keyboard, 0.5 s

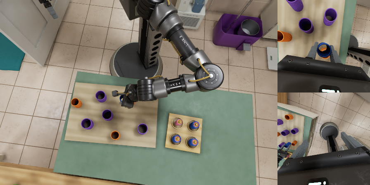R -364 674 591, 0 100 0, -41 0 91, 110. L -58 959 245, -38 92 9, 22 -1 98, 37. Camera 1101, 3 96 28, 100 -3 0

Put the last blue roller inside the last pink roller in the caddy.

L> d92 s35 q20 x9
